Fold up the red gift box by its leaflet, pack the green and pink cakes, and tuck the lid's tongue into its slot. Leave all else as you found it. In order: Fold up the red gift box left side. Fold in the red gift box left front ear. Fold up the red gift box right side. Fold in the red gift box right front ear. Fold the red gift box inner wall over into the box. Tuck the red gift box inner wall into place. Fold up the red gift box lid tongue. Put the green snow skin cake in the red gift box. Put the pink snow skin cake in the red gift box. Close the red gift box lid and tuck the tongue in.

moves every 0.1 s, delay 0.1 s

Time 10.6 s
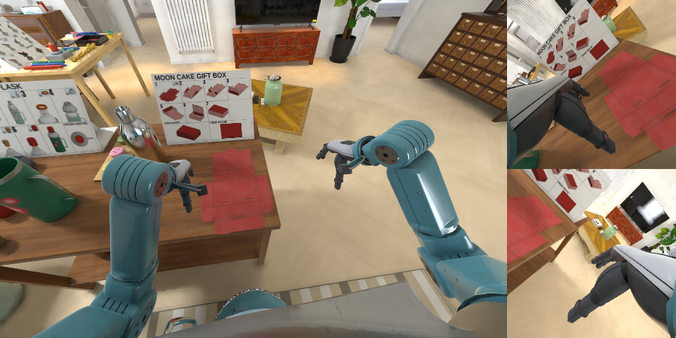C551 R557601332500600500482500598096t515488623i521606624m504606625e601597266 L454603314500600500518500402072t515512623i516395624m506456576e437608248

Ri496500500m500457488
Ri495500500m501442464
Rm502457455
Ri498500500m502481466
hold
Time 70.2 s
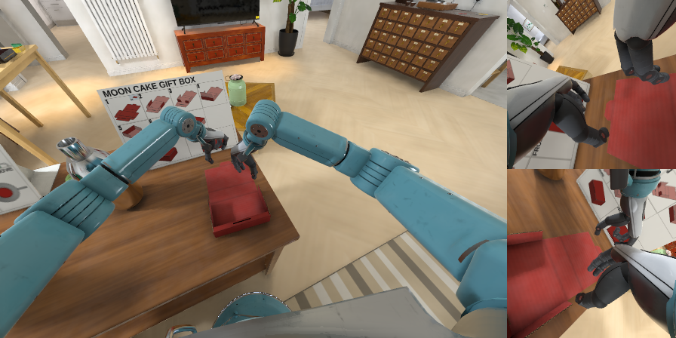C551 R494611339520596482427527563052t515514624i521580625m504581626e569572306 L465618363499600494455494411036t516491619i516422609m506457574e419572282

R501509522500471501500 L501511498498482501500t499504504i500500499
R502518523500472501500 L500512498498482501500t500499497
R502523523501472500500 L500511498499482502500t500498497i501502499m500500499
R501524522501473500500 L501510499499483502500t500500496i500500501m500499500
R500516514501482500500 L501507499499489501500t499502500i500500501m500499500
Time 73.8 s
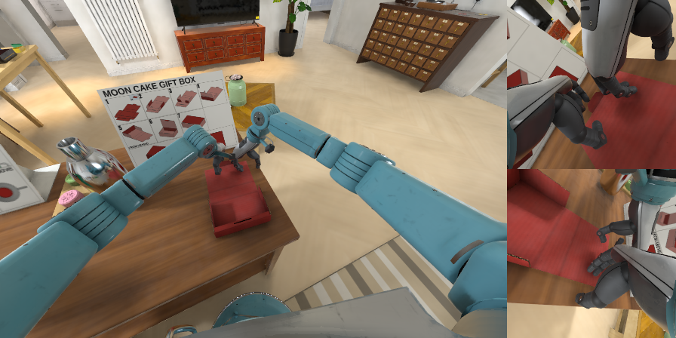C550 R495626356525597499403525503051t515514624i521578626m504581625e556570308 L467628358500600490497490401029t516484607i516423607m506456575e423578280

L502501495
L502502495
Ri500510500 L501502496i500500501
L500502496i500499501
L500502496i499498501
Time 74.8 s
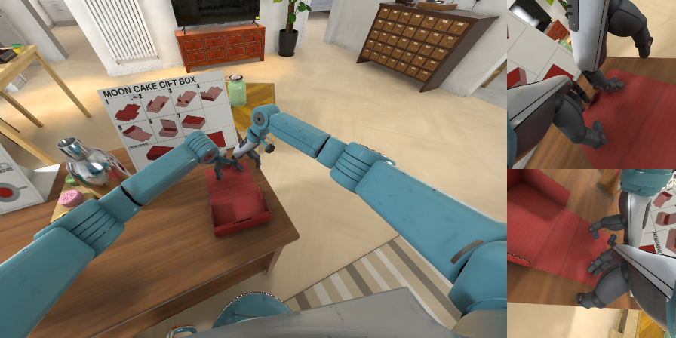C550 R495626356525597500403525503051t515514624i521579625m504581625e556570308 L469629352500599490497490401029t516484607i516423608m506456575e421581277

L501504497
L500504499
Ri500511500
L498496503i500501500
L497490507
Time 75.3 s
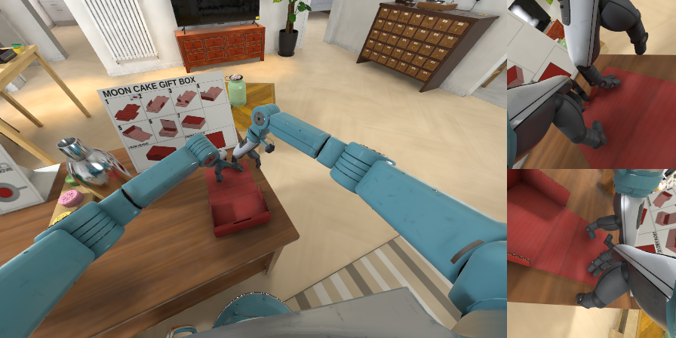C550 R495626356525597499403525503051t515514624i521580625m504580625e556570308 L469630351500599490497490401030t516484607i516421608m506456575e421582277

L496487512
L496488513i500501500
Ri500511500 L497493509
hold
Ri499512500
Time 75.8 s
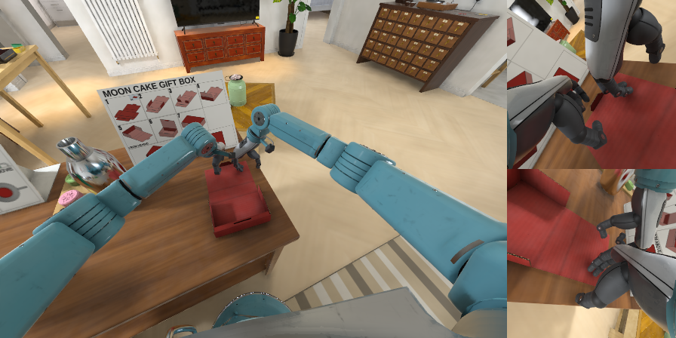C550 R495626356525597499403525503051t515514624i521580625m504580625e556570308 L468625356500599489497489401029t516484607i516422608m506456575e422578279

hold
hold
hold
hold
L499502502
hold
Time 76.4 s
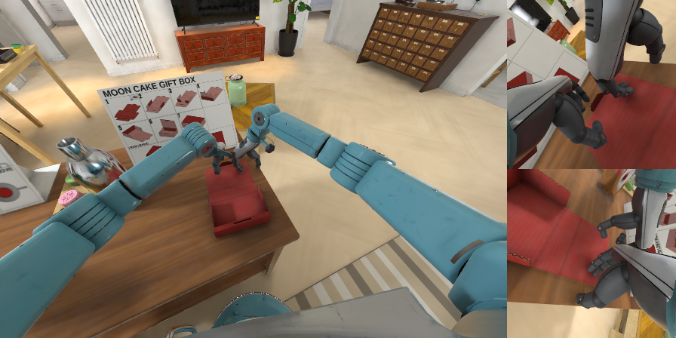C550 R495626356525597499403525502051t515514624i521580625m504580625e556570308 L468625356500599490497490401029t516484607i516422608m506456575e422578279

L500501501
Ri500512501
hold
R501499497500502499500 L497502501
R501485491500504499500 L493503500
R502477481501509500500i501508499 L490503499
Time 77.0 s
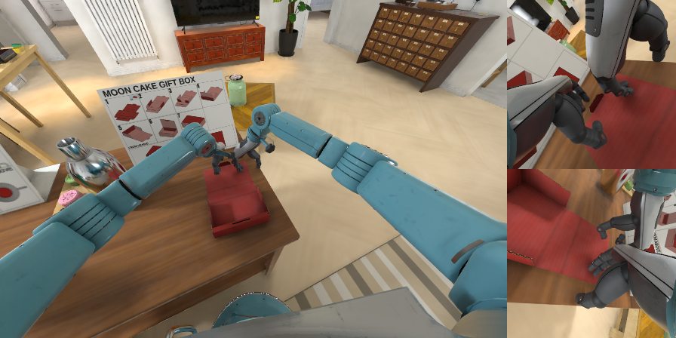C551 R496625354525597499403525504055t515514624i521588626m504580625e558570308 L467626356500599489497489401029t516484607i516422608m506456575e422578279

R503479469501514502500i500494499e536505495 L490502498500499500500
R505488460501518503500i500490499 L490502498
R505491458501519504500i500491500 L489503499
R504491458500519504500 L490505499
R504492458500519504500i500498500 L494508498
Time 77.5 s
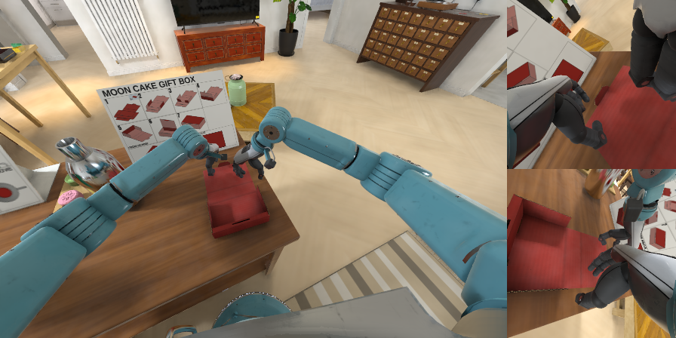C551 R498616336519598495407520532052t515514624i521582625m504580625e575574304 L461627355500599489498489401029t516484607i516422608m506456575e418579277

R504493459500518504500 L496510498
R505494460501518503500 L496511498
R504508469500514502500 L497510498
R502530485 L499507498
R501538497 L500505497
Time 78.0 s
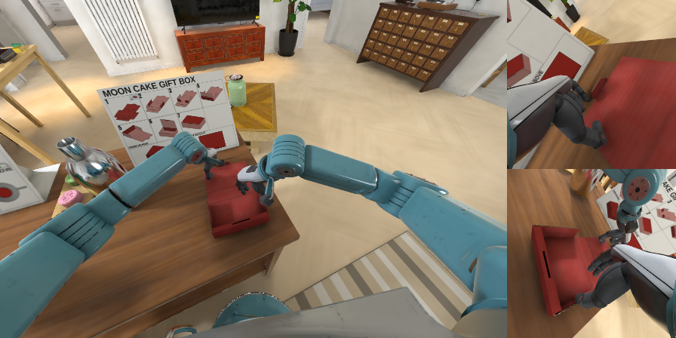C550 R500616317511599492420514558052t515514624i521580625m504580625e584581298 L459632354500599489498489401029t516484607i516422608m506456575e417581275

R500528500500500500500 L501502497
R499516500 L501502496
R500510500 L501502495
R500506500 L501502495
L501502496i500501500
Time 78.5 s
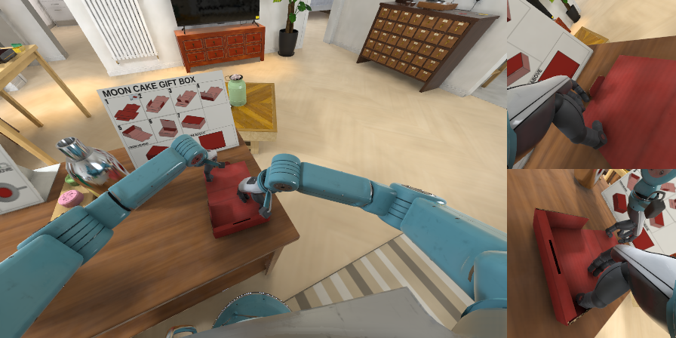C550 R499627317511599492420513558051t515514624i521579625m504580625e585586293 L460632353500599490498490401029t516484607i516422608m506456575e416582274

hold
Rm500501500 L501502498
Ri500502500m500502500 L501501498
Ri500503500 L501499498
Ri501503501 L501497498e498496502
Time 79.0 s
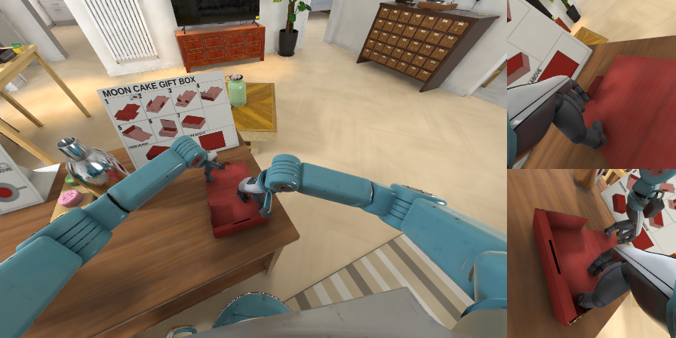C550 R499627317510599493420513558050t515514624i521579625m504580625e585586293 L460632351500599490498490401030t516484607i516422608m506456575e415582274

L501494499
Ri501504501m501502501 L501491499
Rm500501501 L502489499i501503499
Rm500500501 L502486498
Ri500505501 L502481496i501504499
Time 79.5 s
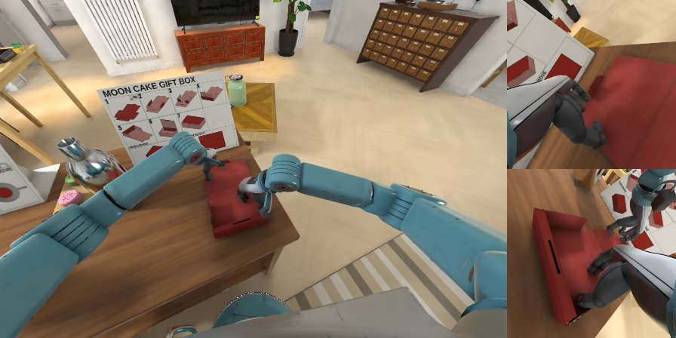C550 R499627317510599493420512558051t515514624i521579625m504581625e585586293 L460628351500599490498490401030t516484607i516421608m506456575e414581274

L503475493
L504471490i501505499
Ri500506500 L506468485
Ri500507500 L507466479
L508467473i501505499
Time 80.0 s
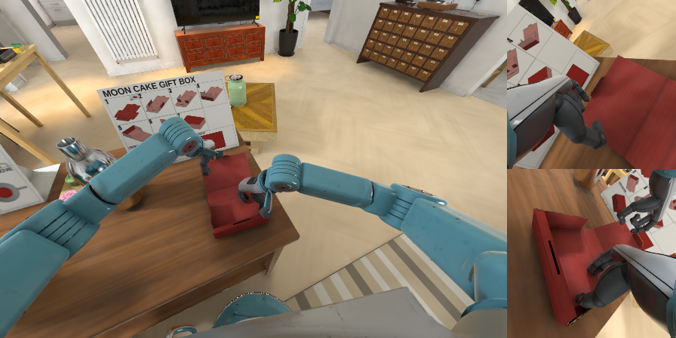C550 R499627317510599493420512558051t515514624i521578626m504581626e585586293 L462613346500600490498490401029t516484607i516422607m506456575e411578275

Ri500507500 L510469469e492492501
Rm500500499 L510474468
Ri500507500 L510480468
L510486470i499500500
L510491472
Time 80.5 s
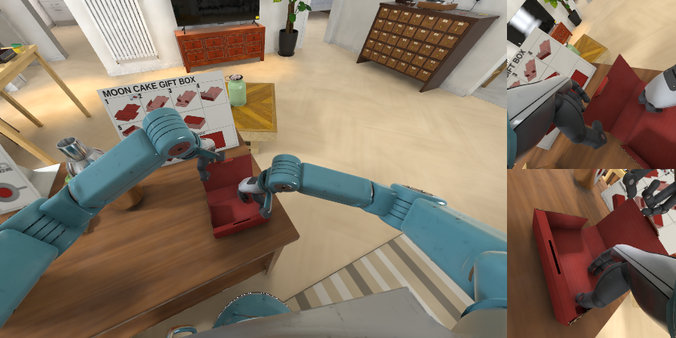C550 R499627317510599493420512558052t515514624i521580625m504581625e585586293 L467599329500600490498490401028t516484607i517425607m506456575e408575275

Rm500500501 L506491485i500499500
R501505500 L499487505
L492483519i500499501
L487483522i500498501
L488487516
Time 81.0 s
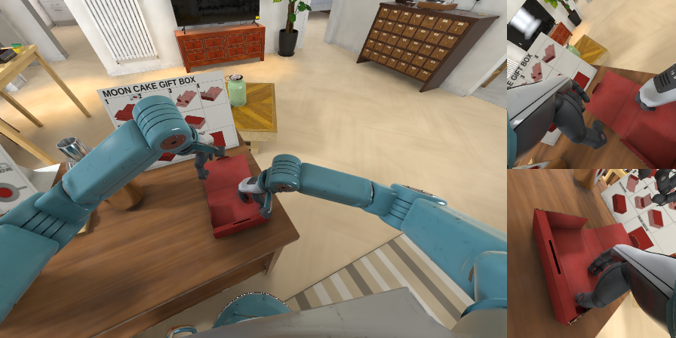C550 R499627317510599493420512558052t515514624i521580625m504581625e585586293 L467592328500599489498489401028t516484607i516424607m506456575e409573277

L494494508
hold
L500500501
hold
Rm500499500
hold
Lt501501504i499497506m500500504
Lt502508512i500488514m499498520
Lt500518516i502478515m498477541
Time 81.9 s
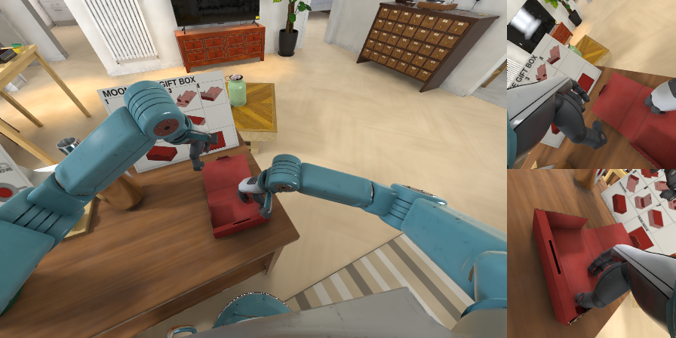C550 R499627317510599493420512558051t515514624i521580625m504580625e585586293 L465590331500599489498489401030t516484608i516422610m506456576e408570278

Lt498524511i505477509m498445544
Lt498519504i505488503m499448528
Lt501510500i503498501m500465508
Lt500503500i501499500m500484500
Lt499502500m500490500
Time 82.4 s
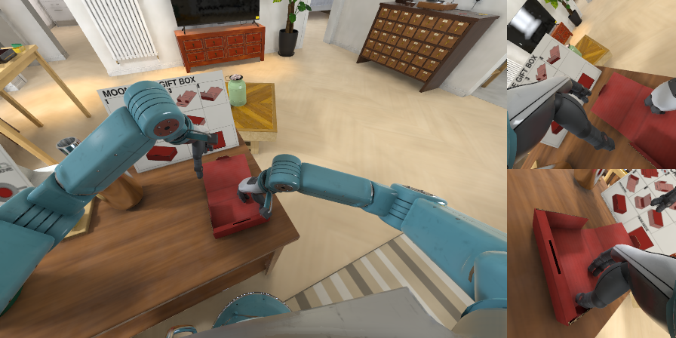C550 R499627317510599493420512558051t515514624i521580625m504580625e585586293 L465590331500599489498489401095t516510623i521397625m504403626e408570278

Lm500494500
Ri501506501m500501500 Lt499497501i500501500m500500499
R501500500 L488503494503502500500t500490502i500506501m500507500
R501493500 L470507485509505499500t500489501i500511501m500512500
R499480500 L457510479509507499500t500489500m500513500
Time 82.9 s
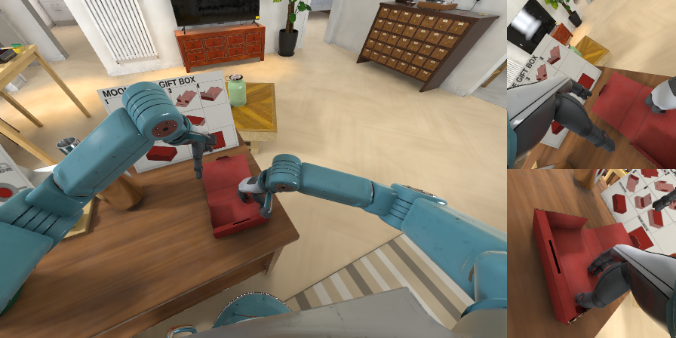C551 R499626317510599492420513558052t516514624i522582626m504581625e585586293 L463590330500600491496491400094t515508624i521400626m504397625e405571276

R499466499i499498499e496485513 L453509478505508500500t500498499i501505498m500505500e452499454
R505465500500497499500i499495499 L454509477501508500500t500497500i501499499m500504500
R513472500501492499500 L454509476500507500500i500497500m500501500
R520480500501487500500i500497500 L454510476499507500500t500493500i500501500m500503500
R524485500501484500500 L455509476499507500500t500499500m500501500
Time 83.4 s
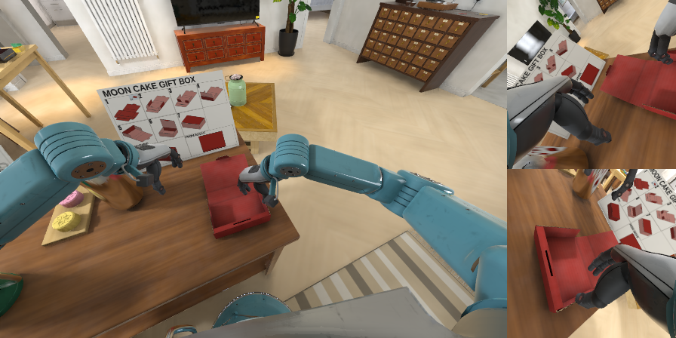C551 R502612317512599493417514554053t516514624i521582625m504581625e586579297 L439595318500600501483501401076t515498625i521406626m504408625e382571250

R526488500502483499500 L456508474499507500500t500497500i500502500m500502500
R527488500502483499500 L457507471500506500500t500502500i500501500m500499500
R527489499502483500500 L458507469500505500500
R526491500502483500500 L458507468499504500500m500499500
R526494500502483499500 L458506467499501500500
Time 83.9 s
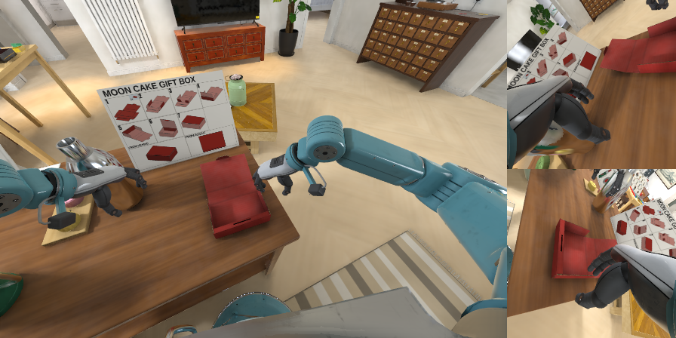C550 R516605317513599501404512527052t516514624i521580625m504581625e601571294 L416599303500600500471500404072t515496625i521409626m504409625e368553220

R526496501502483499500 L458505467500498500500
R526498501502483499500 L456501472500493500500e509443470
R526498501502483499500 L453497480500488500500
R526498501502483500500 L451495492500486500500
R526499501501483500500 L451495505500486500500
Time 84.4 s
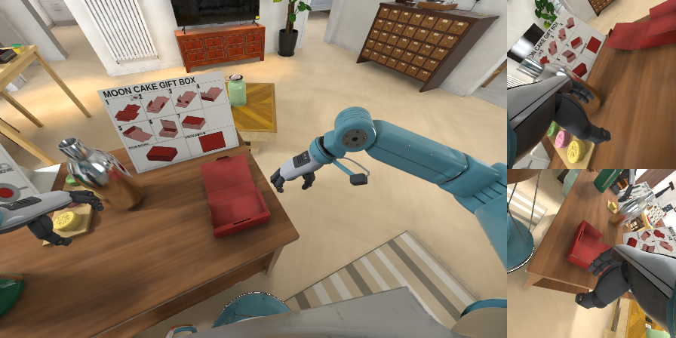C550 R530603318512599510401513496052t516514624i521580625m504581625e611565288 L392601288500600500479500402072t515496625i521409626m504409625e370522202

R526498501501483499500 L454495519499487500500
R525497501502483499500 L459496529499488500500
R518498501502487499500 L464497536500489500500
R509499500 L469496541500490500500
L472497545500491501500
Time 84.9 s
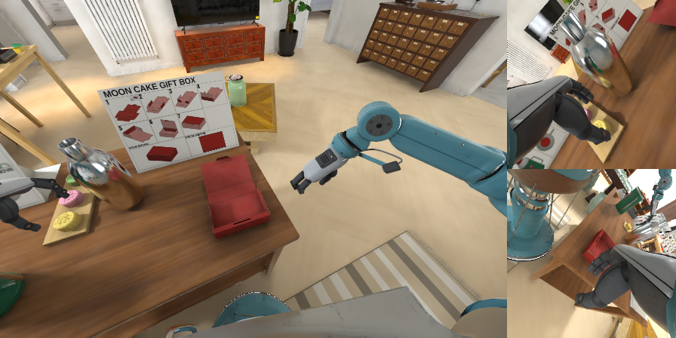C550 R542602319509598516406514467052t516514624i521580625m504581625e618560283 L369599298501600500502500400072t515497625i521409626m504409625e368529206

L473500547501491501500
R499500501500500500500 L473504546501491501500
L472507545500491501500
R500500500 L472513543500491502500
L472521539500491502500
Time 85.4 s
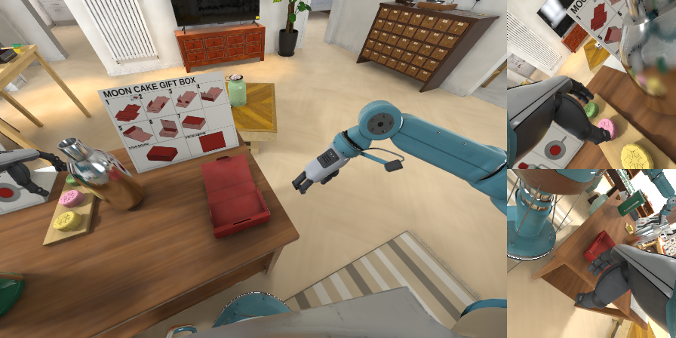C551 R543602319509598516407514466052t516514624i521580625m504581625e618560283 L354599322502600500518499402072t515497625i521409626m504409625e369557228

L471527534500492502500
L470530531501493501500
L477524523501495501500
L490512511500497502500
hold
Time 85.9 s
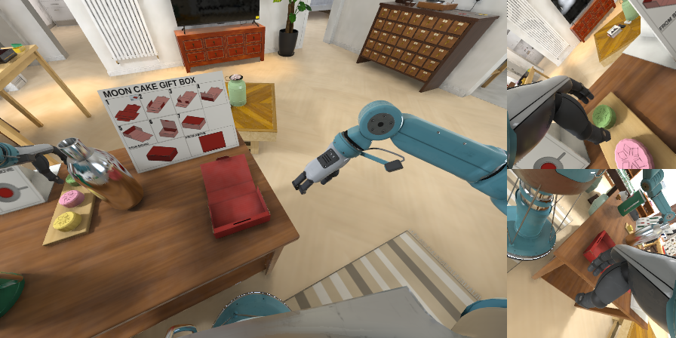C551 R543602318509598516407514466052t516514624i521580625m504581625e618560283 L339612338502600500531499405072t515497625i521409626m504409625e379563253

hold
hold
hold
hold
L500499500
hold
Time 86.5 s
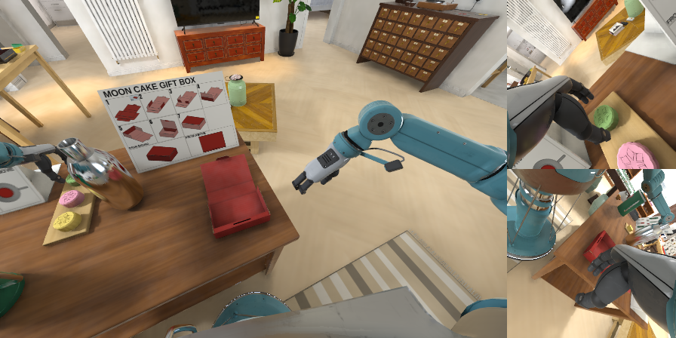C551 R543602319509598516407514466052t516514624i521580625m504581625e618560283 L339613339500600500532500405072t515497625i521409626m504409625e380563254

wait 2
L501511502
L502521503
L502525503
L501521501
L501516500
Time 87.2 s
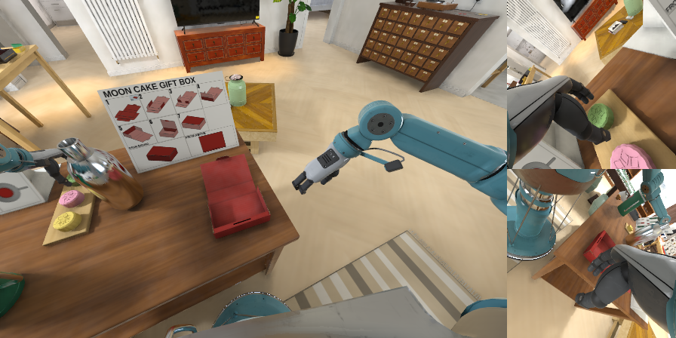C551 R543602318509598516407514466052t516514624i521580625m504581625e618560283 L339620340500600500532500405072t515497625i521409626m504409625e382565256

L500511499
L500506500
Le498501499
hold
hold
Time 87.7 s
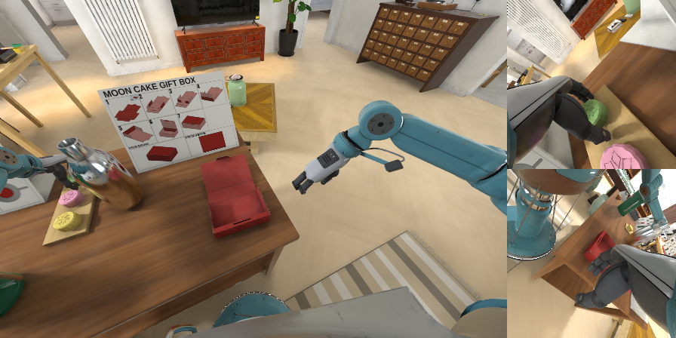C550 R543602318509598516407514466052t516514624i521580625m504581625e618560283 L339625340500600500532500405072t515497625i521409626m504409625e383566257

R500500500 Lt500498500i500502500m500503500
Lt500496500i500504500m500505500
Lt500496500i500504500m500505500
Lt500496500i500504500m500505500
Lt500496500i500504500m500505500
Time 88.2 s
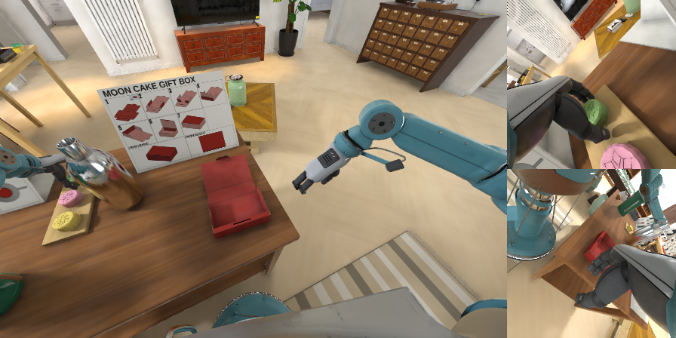C551 R543601318509598516407514466052t516514624i521580625m504581625e618560283 L339624340500600500532500405065t515494625i521413626m504413625e383566257

Lt500496500i500504500m500505500
Lt500496500i500504500m500505500
Lt500496500i500505500m500505500
Lt500496500i500505500m500505500
Lt500501500i500505500m500500499
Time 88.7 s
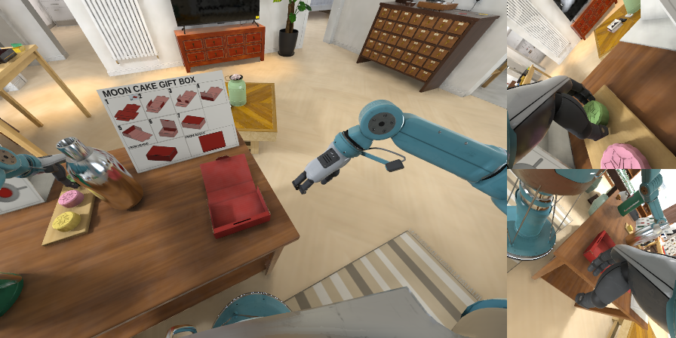C551 R543602318509598516407514466052t516514624i521580625m504581625e618560283 L339624340500600500532500405054t516489625i521419626m504420625e383566257

Li500505500m500499500
Li500506500
Lt500497500i500501500m500501500
Lt500492499i500502499m500503499
Li500501499
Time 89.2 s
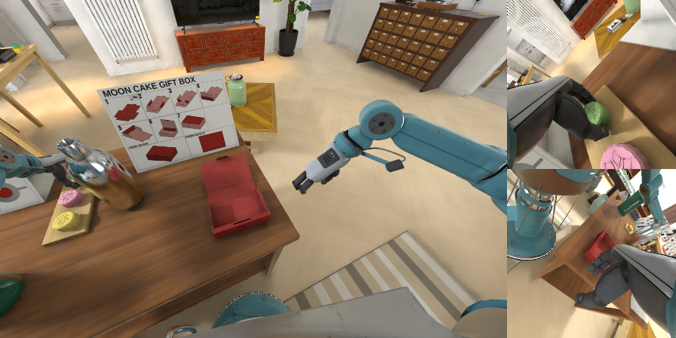C551 R543602318509598516407514466052t516514624i521580625m504581625e618560283 L339624340500600500532500405053t515490625i521425626m504420625e383566257

Li500504500m500503500
Li500505500
Lt500495500
hold
L500499500
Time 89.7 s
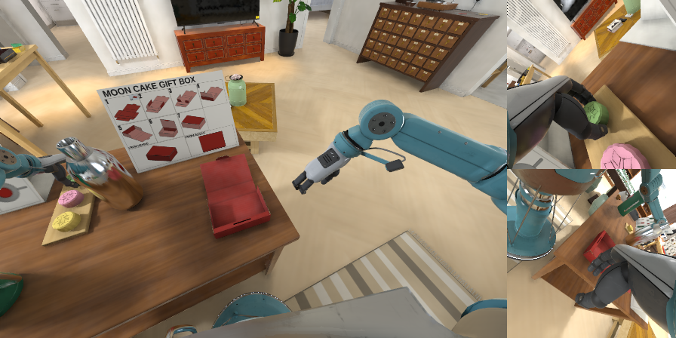C551 R543601318509598516407514466052t516514624i521580625m504581625e618560283 L339624340500600500532500405048t515487624i521425626m504422625e383566257

L500496500
L500489499t500493499i500504499m500503499
L503474495500502500500
L508461489501504500500
L515458482501506499500
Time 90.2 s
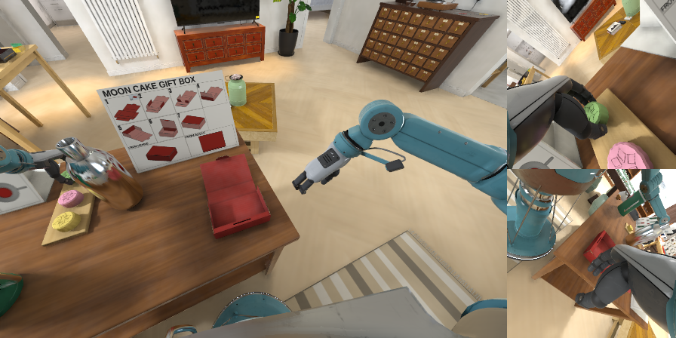C551 R543602318509598516407514466052t516514624i521580625m504581625e618560283 L340617338500600500530500405046t515486624i521426625m504423625e381565253

L520462475500508499500
L523468468499509500500
L525474463499509499500
L527483460500508499500t501495500i499504500
L528491458500508499500
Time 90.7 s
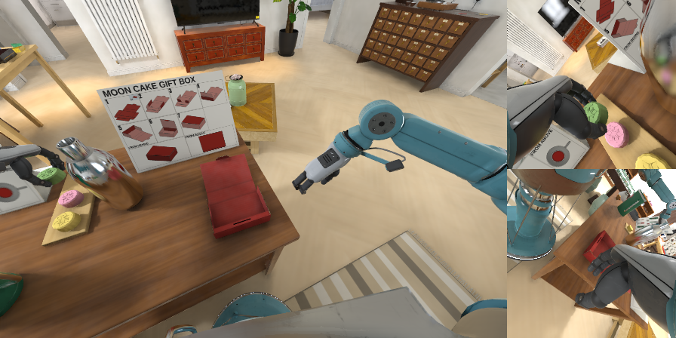C551 R543602318509598516407514466052t516514624i521580625m504581625e618560283 L352599323500600500516500401045t515485624i521426625m504423625e370559232

L529498456500508499500
L530503456500507499500
L532507457499507499500e502436469
Re500498501 L534508458499508498500
L535508462499509498500
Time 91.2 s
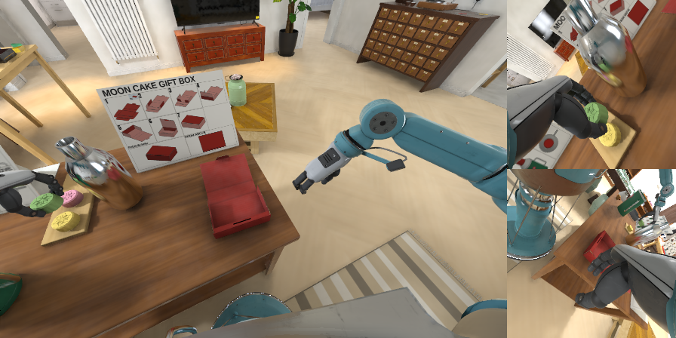C550 R543601318509598516407514466052t516514624i521580625m504581625e618559283 L368599300499600500502500400045t516485624i521427626m504423625e367532208

L537507467500510499500
L543510476500511499500
L547509487500512499500t500494500i500504499m500503500
L549509499499512499500
L549509510499511500500
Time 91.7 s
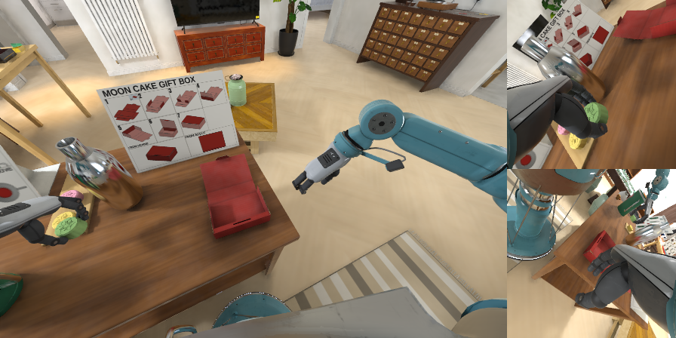C551 R543601318509598516407514466052t516514624i521580625m504581625e618559283 L390605288500600500482500402044t516485624i521427625m504424625e370520203

L547508519500509500500
L545506525500507499500
L544503527500506499500
L544501527501505500500e508565536
L545500525501504500500
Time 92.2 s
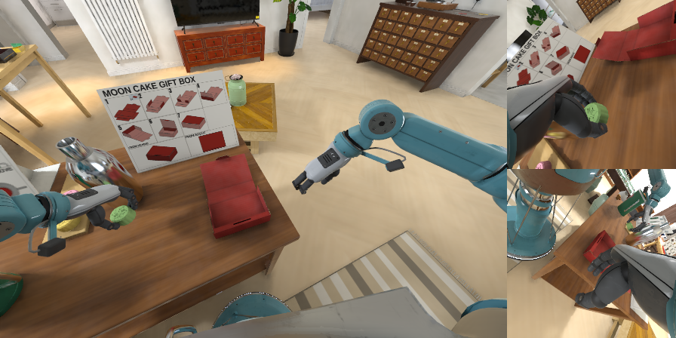C550 R543601318509598516407514466052t516514624i521580625m504581625e619559283 L415608299501600500468500405043t516484625i521427625m504424625e367549214

L547498521500503500500
L548496516500502500500
L549496513
L550496511500501500500
L551496510
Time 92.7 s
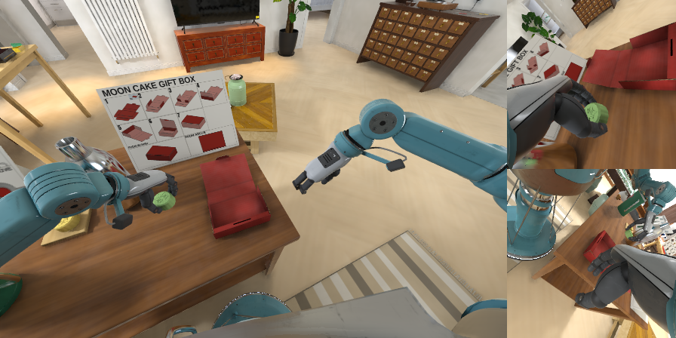C551 R543601318509598516407514466052t516514624i521580625m504581625e619559283 L440606309501600500464500407043t516484625i521427625m504424625e377573237

L552496508
L553497507
L553500506
L553503505501500500500
L551508504e541509524
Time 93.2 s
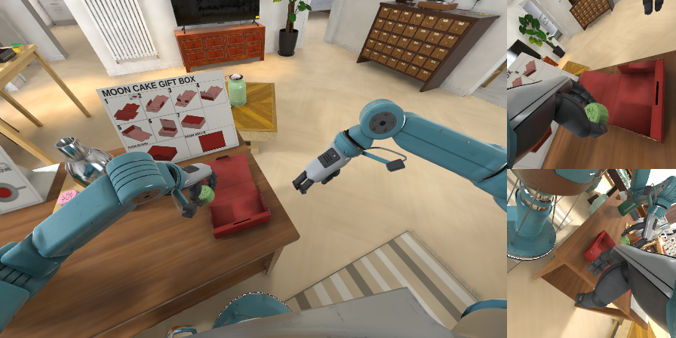C551 R543601318509598516407514466052t516514624i521580625m504581625e619559283 L469606313500600499464500407043t516484625i521427625m504424625e398585258

L550512503
L548517503500499500500
L544519503
L527512502
L509504501
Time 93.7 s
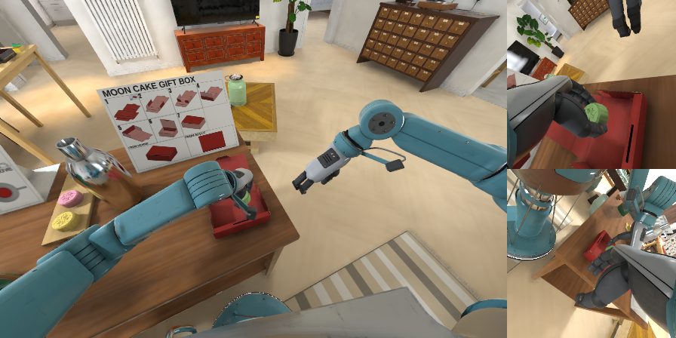C551 R543601318509598516407514466052t516514624i521580625m504581625e618559283 L493614315500600499465499406043t516484625i521428625m504424625e419590268

hold
L500500500
L500502499
L500512499
L500522500
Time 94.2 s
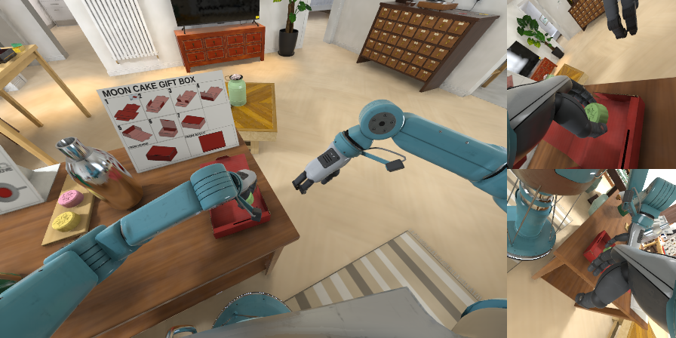C551 R543601318509598516407514466052t516514624i521580625m504581625e618559283 L494615316500600500465500406043t516484625i521428625m504424625e421591268

L500524500
L500521499
L500515500
L500510500
L500505500
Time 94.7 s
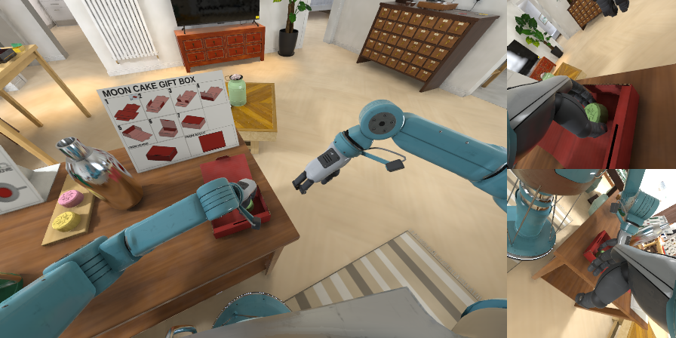C551 R543601318509598516407514466052t516514624i521580625m504581625e619559283 L494626316500600500465500406043t516484625i521428625m504424625e421595264

L500503500t499495499
hold
hold
hold
Lt500497500i500502500m500501500
Lt501500500i500499500m500501500
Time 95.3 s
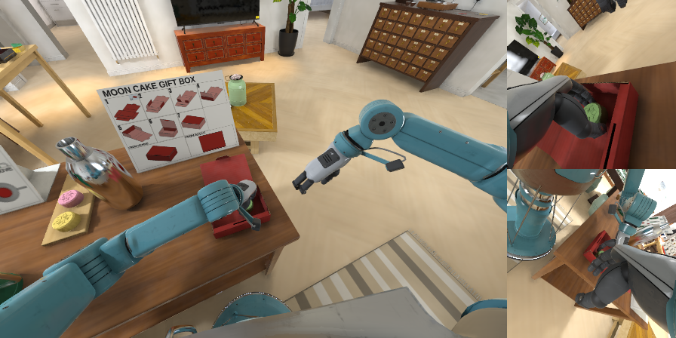C551 R543601318509598516407514466052t516514624i521580625m504581625e618559283 L494627316500600500465500406044t515485624i521427625m504424625e421595263

Lt500501500m500499500
Lt500502500i500498500m500498500
Lt500502500i500498500m500497500
Lt500503500i500497500m500497500
Lt500508500i500489500m500492500
Lt500512500i500484500m500487500
Lt500509500
Li500493500
hold
